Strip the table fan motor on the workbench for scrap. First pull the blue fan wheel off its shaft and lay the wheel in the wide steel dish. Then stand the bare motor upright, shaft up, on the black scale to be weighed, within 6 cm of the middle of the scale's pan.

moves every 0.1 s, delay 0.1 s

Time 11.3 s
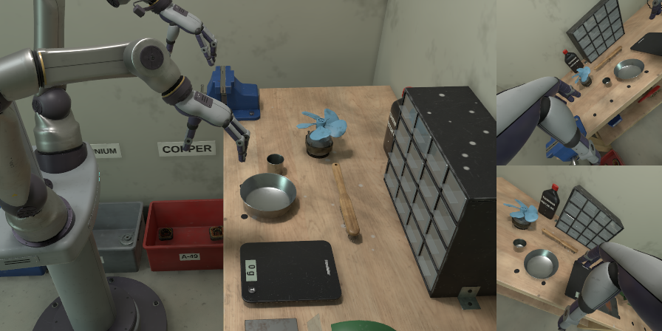C539 R481660461501600500600499492106t516488636i528615637m506616638r482616634 L459653554500600500400500508106t517512636i528385637m506384638r482384634

hold
R500500502
R502502507502499500500
R505504516505497499500
R507506526509495499500
R509508537512494498500
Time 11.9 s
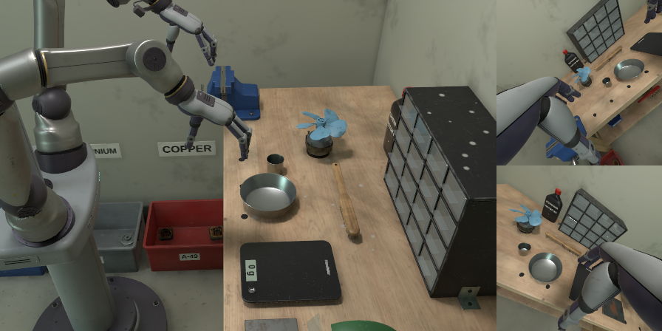C539 R483661466501600505600499495106t516488636i528615637m505616638r482616634 L459653554500600500400500508106t517512636i528385637m505384638r482384634

R512508546516493497500
R513507554519493497500
R513504560522494496500
R514501564525495495500
R515498564527497495500
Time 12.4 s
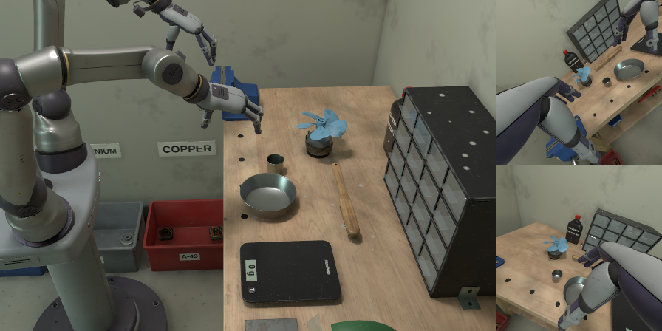C539 R490664496505592538600492506106t516488636i528615637m506616638r482616634 L459653554500600500400500508106t517512636i528385637m506384638r482384634

R516495563529500494500
R518493558530503494500
R520492550530507494500
R522492541528511494500
R523495531527515495500
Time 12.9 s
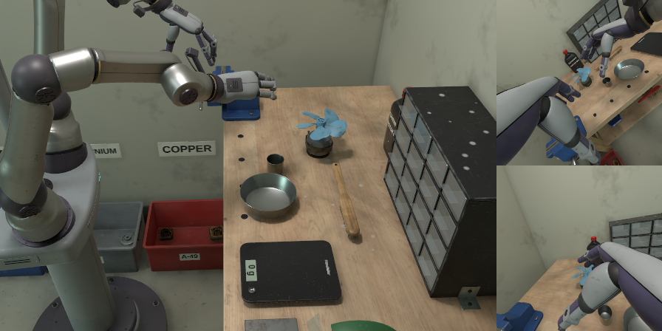C539 R500660526515564575598481497106t516488636i528615637m505616638r482616634 L459653554500600500400500508106t517512636i528385637m505384638r482384634

R525500519525519496500
R523506508522523497500
R521514497518525498500
R517520489514526499500
R511524483510526501500
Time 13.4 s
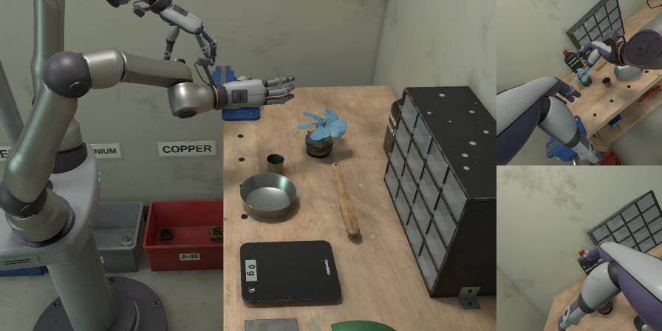C539 R514660534550526583587483453106t516488636i528615637m506616638r482616634 L459653554500600500400500508106t517512636i528385637m505384638r482384634

R505527479507527502500
R500528477504526502500
R495528477501524503500
R491526478500522503500
R489523480499519503500
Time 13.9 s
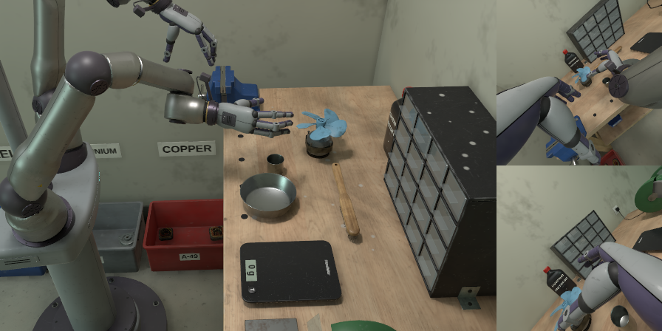C539 R516676519585520549551492415106t516488636i528615637m505616638r482616634 L459653554500600500400500508106t517512636i528385637m505384638r482384634

R489519483498515503500
R490514487498512503500
R493509492498509502500
R496505496499505501500
hold
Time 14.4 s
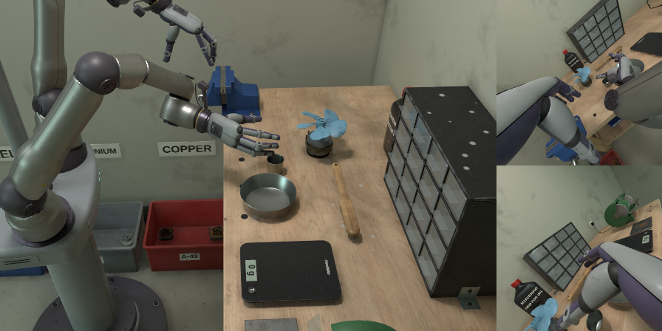C539 R511684511593526527530491405106t516488636i528615637m505616638r482616634 L459653554500600500400500508106t517512636i528385637m505384638r482384634

R500500499
hold
hold
R503504517500501500500 L510494505500502500500
R507508532500503500500 L519488511500504500500
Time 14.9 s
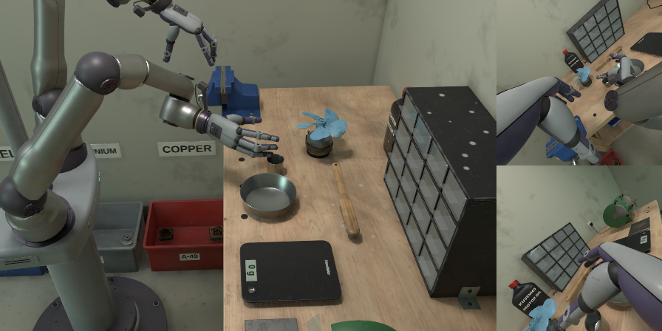C539 R511684511593526527530491405106t516488636i528615637m506616638r482616634 L459653554500600500400500508106t517512636i528385637m506384638r482384634

R509511537499504500500 L522487513500505500500
R509511532500503499500 L520488511500505500500
R510513530500503499500 L519489511500505500500
R510512527500503499500 L517490509500504500500
R510513525500503500500 L516491509500503500500
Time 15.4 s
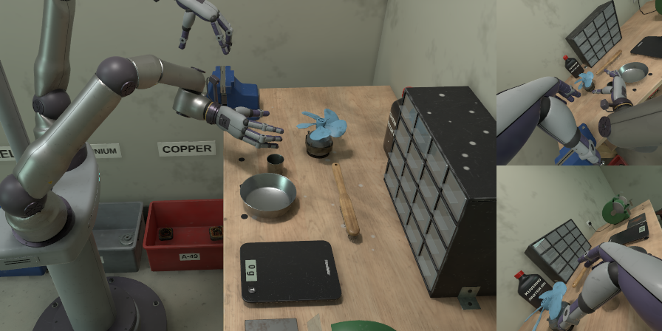C539 R517691529595525520523491403106t516488636i528615637m506616638r482616634 L470646560500600500402500518106t517512636i528385637m506384638r482384634

R510513522500502500500 L514492507500503500500
R510513520500502499500 L512493507500503499500
R511512517500503499500 L510494506500503499500
R511511515 L508495505
R510511513500502500500 L506496503500501500500
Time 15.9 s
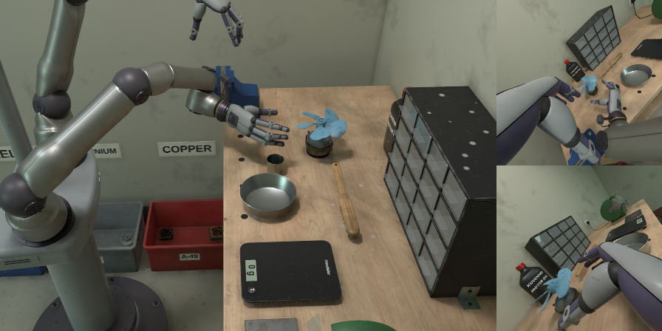C539 R523697540596524514517491402106t516488636i528615637m506616638r482616634 L477642564501600500403501523106t517512636i528385637m505384638r482384634

R509510512500502500500 L503498501
R508509510500502499500 L502500500
R506506507
R504505505
R502503502501500500500
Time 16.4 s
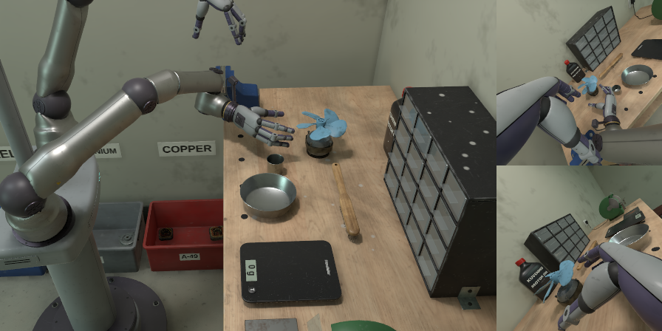C539 R527702545596524511514490401106t516488636i528615637m506616638r482616634 L479641565501600500403501524106t517512636i528385637m505384638r482384634

hold
R500500500500500500500
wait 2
R502501501
R504503501500501500500
R504504501
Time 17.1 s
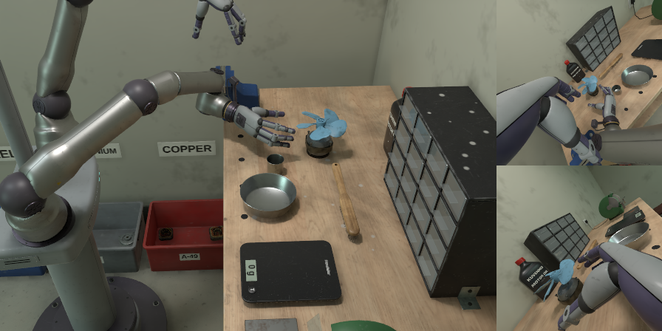C539 R527702545596524511514491401106t516488636i528615637m505616638r482616634 L478641565501600500403501524106t517512636i528385637m506384638r482384634

R504504501
R505503500
R505504500500501500500
R504504501
R504504502
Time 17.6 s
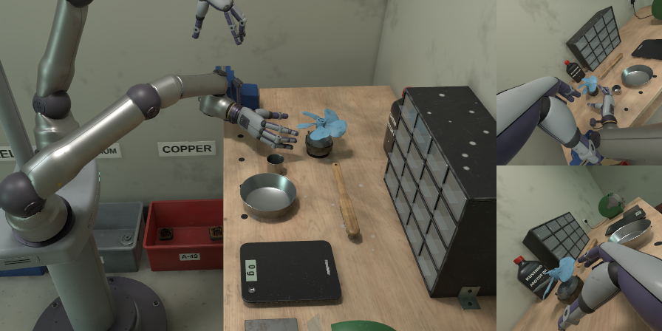C539 R530705546597524510512491401106t516488636i528615637m505616638r482616634 L478641565501600500403501524106t517512636i528385637m505384638r482384634

R504503501
R504504501
R505504501500501499500
R505504500
R504503500
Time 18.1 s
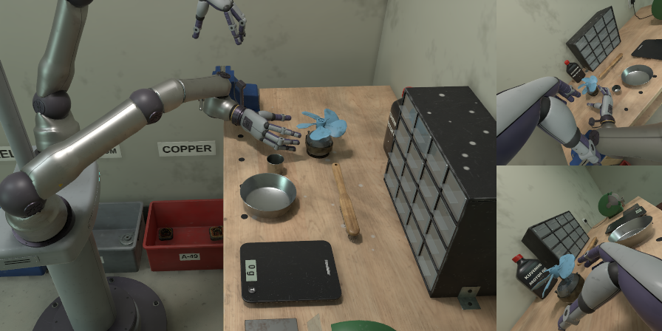C539 R533707546597523509511491401106t516488636i528615637m505616638r482616634 L479641565501600500403501524106t517512636i528385637m506384638r482384634

R504502500
R505504500
R505504499
R505503499
R505502499
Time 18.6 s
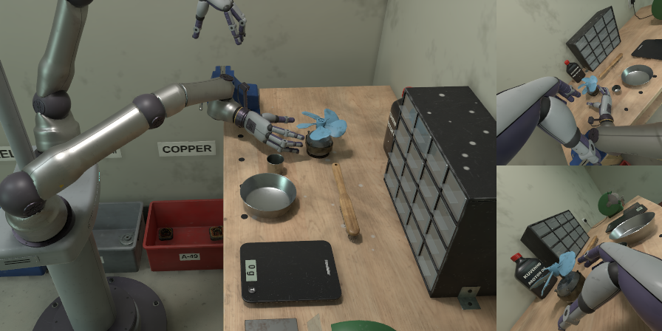C539 R535708546597523509511491401106t516488636i528615637m505616638r482616634 L479641565501600500403501524106t517512636i528385637m506384638r482384634

R505503499
R504503499
R504503499
R504503498
R505503497
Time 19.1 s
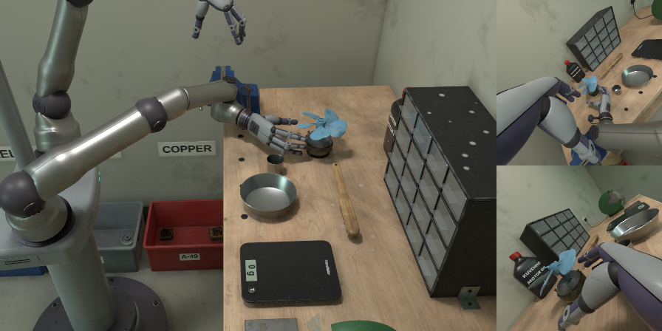C539 R538710545597523509511491401106t516488636i528615637m505616638r482616634 L478641565501600500403501524106t517512636i528385637m506384638r482384634

R505502497500501499500
R504502498
R504502498
R504502497
R504502496
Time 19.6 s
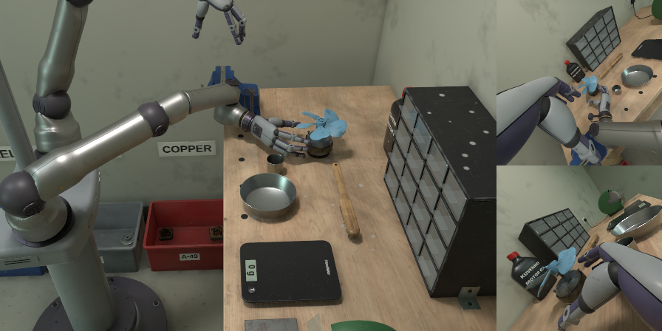C539 R540711544597523508510491401106t516488636i528615637m506616638r482616634 L478641565501600500403501524106t517512636i528385637m505384638r482384634

R505502497
R505502497
R504502497
R504502497
R505502497500499500500
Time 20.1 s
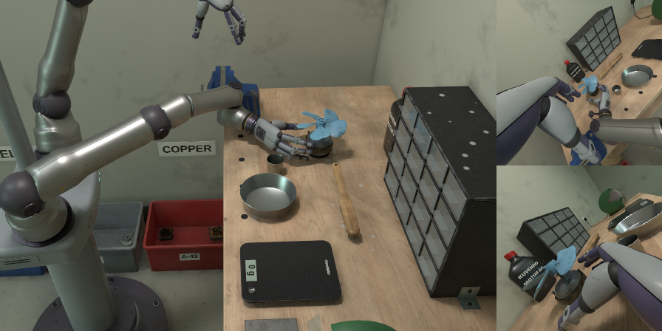C539 R542712542597522508510491401106t516488636i528615637m506616638r482616634 L478641565501600500403501524106t517512636i528385637m505384638r482384634

R505502497
R505502496500499500500
R504502497500499500500
R505501498500499500500
R505501499500498500500
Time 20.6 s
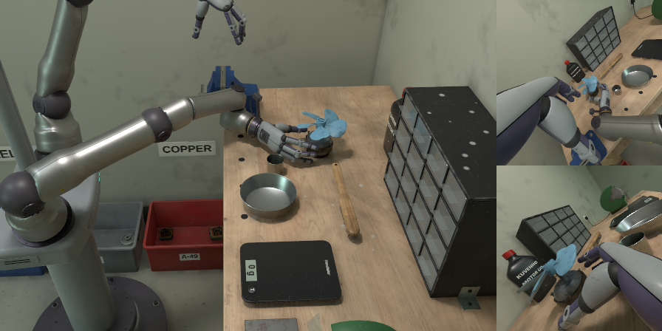C539 R545713540597522509512491401106t516488636i528615637m505616638r482616634 L479641565501600500403501524106t517512636i528385637m505384638r482384634

R506502499500498500500
R506501499500498500500
R506501500500498500500
R506500500500498500500
R505501500500497500500
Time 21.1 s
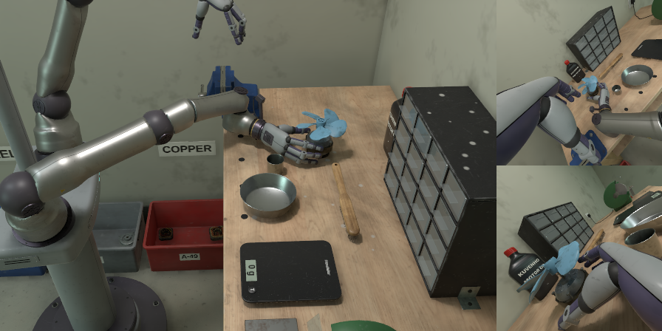C539 R548714540597522513515491402106t516488636i528615637m505616638r482616634 L478641565501600500403501524106t517512636i528385637m505384638r482384634

R505501500500497500500
R505500500500497500500
R505501500500497500500
R505500500
R504500501500498500500
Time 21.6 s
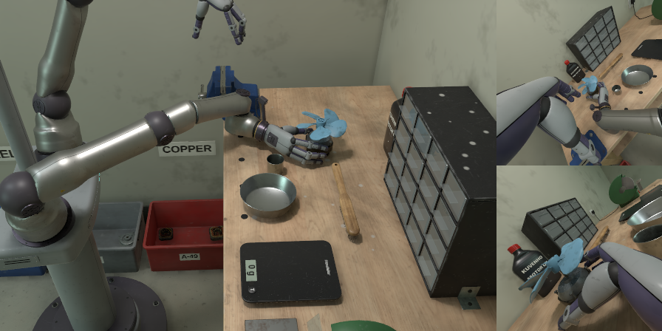C539 R551714540596522518520491403106t516488636i528615637m506616638r482616634 L478641565501600500403501524106t517512636i528385637m505384638r482384634

hold
R501500499
hold
hold
hold
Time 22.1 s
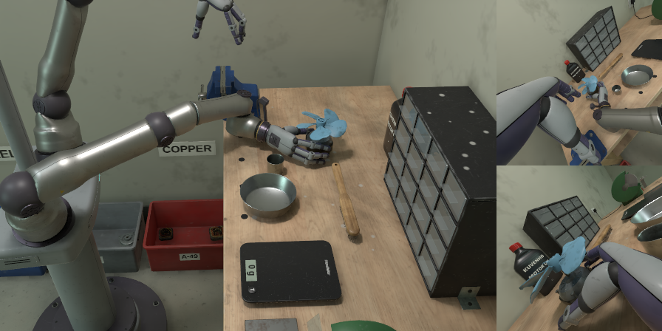C539 R552714540596522519522491403106t516488636i528615637m506616638r482616634 L479641565501600500403501524106t517512636i528385637m505384638r482384634

Rt500503501i500497501m500497500r500497500
Rt500505501i500495501m500495500r500495500
Rm500495500
Rt500506500i500496500m500495500r500495500
Rt500505500i500496500m500495500r500495500
Rt500505500i500496500m500495500r500495500
Rt500505500i500496500m500495500r500495500
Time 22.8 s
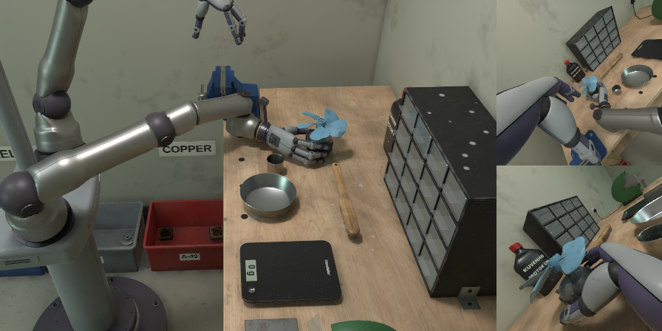C539 R552714540596522519522491403098t517495637i528609638m505610638r483610634 L479641565501600500403501524106t517512636i528385637m506384638r482384634

Rt500505500i500496500m500495500r500495500
Rt500505500i500496500m500495500r500495500
Rt500505500i500496500m500495500r500495500
Rt500505500i500497500m500495500r500495500
Rt500505500i500496500m500495500r500495500
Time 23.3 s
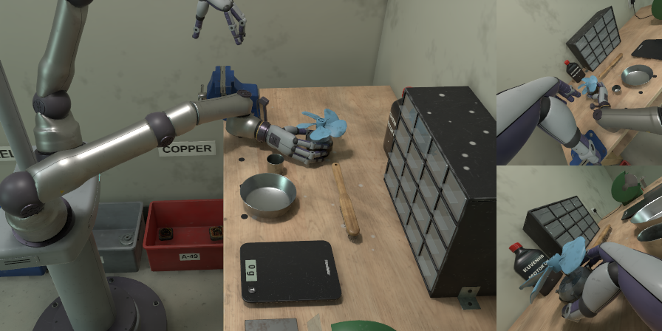C539 R552714540596522519522491403082t517503637i527602638m505601638r484601634 L479641565501600500403501524106t517512636i528385637m506384638r482384634

Rt500499500m500495500r500495500
Ri500497500m500499500r500495500
Ri500497500r500495500
Ri500497500m500501500r500495500
Ri500496500r500495500
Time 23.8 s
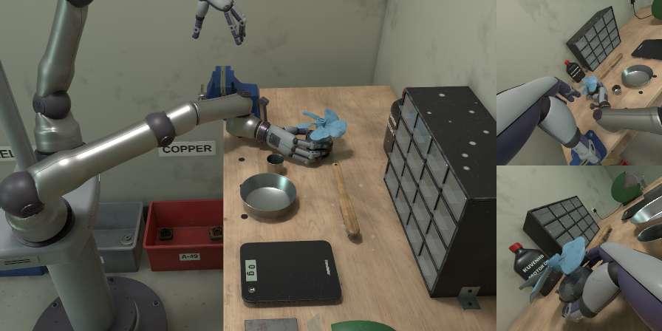C539 R552714540596522519522491403078t517503637i527597638m505598638r484594634 L479641565501600500403501524106t517512636i528385637m505384638r482384634

Rr500495500
Rt500502500i500501500r500501500
Rt500518500i500493500m500495499
Rt501532498i499484499m500490499
Rt502540495i498477498m500487499r500496500
Rr501492499
Rt502538494i498476497m500485498
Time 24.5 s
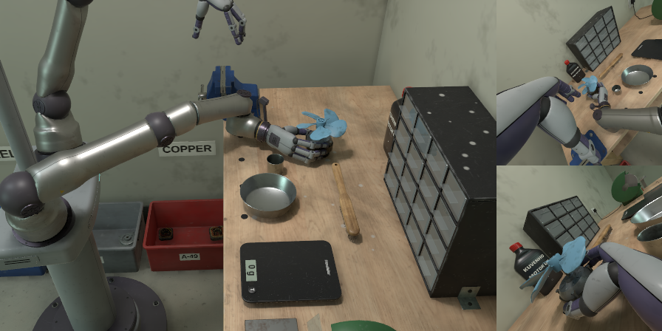C539 R552714540596522520522491403073t517507637i526595638m506597638r485592634 L478641565501600500403501524106t517512636i528385637m505384638r482384634

hold
Rm500486498r501493499
Rt502539493
R501499500
R500498500
R500497500
R500495500
R500494500
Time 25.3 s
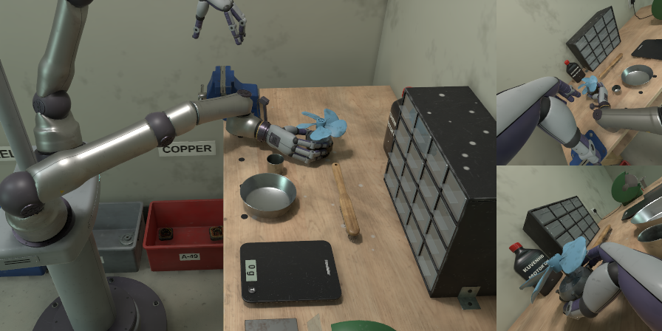C539 R552714540595523519522491403072t516507637i526594638m505596638r485590634 L479641565501600500403501524106t517512636i528385637m505384638r482384634

R500492500
R499491500
R499490500
R500491501t506539494
R500493501
